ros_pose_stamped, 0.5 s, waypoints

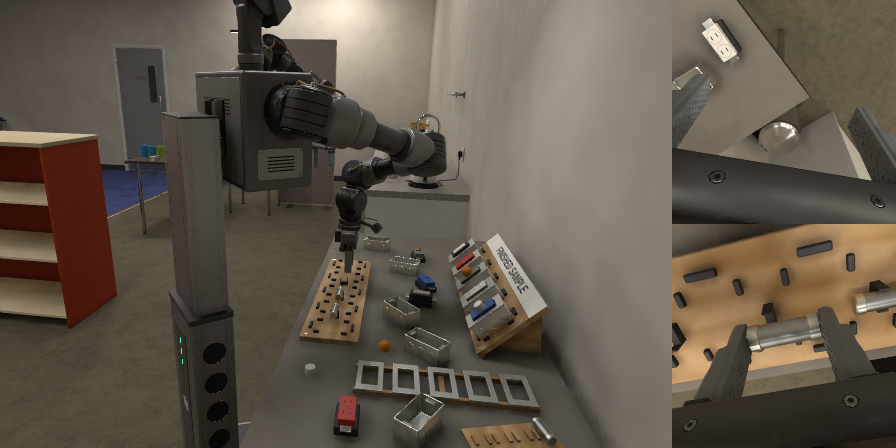R 331 -61 91, -1 0 -100, -64 -77 0, 53. L 501 387 318, 0 0 -100, 0 100 0, 110. Base. Camera -419 -1137 619, 52 80 -29, 84 -54 2
right_pose: {position: {x: 0.3306, y: -0.0610, z: 0.0909}, orientation: {x: 0.941, y: -0.339, z: -0.003, w: 0.001}}
right_gripper: {position: 0.0528}
left_pose: {position: {x: 0.5008, y: 0.3870, z: 0.3177}, orientation: {x: 0.000, y: -1.000, z: 0.000, w: 0.000}}
left_gripper: {position: 0.1100}
base: {forward: 0.0000, left: 0.0000, turn_left: 0.000}

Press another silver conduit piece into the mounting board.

right_pose: {position: {x: 0.3333, y: -0.0388, z: 0.0643}, orientation: {x: 0.941, y: -0.340, z: -0.003, w: -0.002}}
right_gripper: {position: 0.0418}
left_pose: {position: {x: 0.5008, y: 0.3864, z: 0.3179}, orientation: {x: 0.000, y: -1.000, z: 0.000, w: 0.001}}
